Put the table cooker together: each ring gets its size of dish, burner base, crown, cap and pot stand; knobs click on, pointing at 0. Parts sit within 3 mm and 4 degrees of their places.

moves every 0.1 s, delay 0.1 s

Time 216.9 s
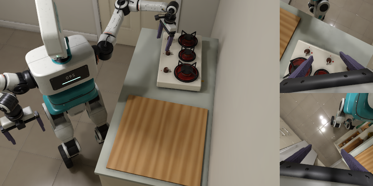C553 R369792409500600500586500551128e299726438 L533813588484599493461500592126e471757608

hold
L500500500
hold
hold
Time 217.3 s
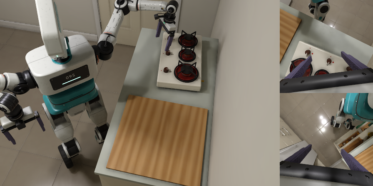C553 R369792409500600500586500551128e299726438 L532811588484598493461500592128e470756608

hold
hold
hold
hold
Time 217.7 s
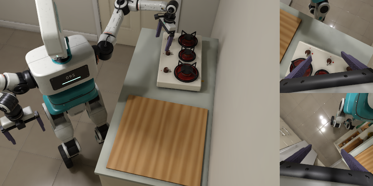C553 R369792409500600500586500551128e299726438 L532811588484598493461500592128e470756608

hold
hold
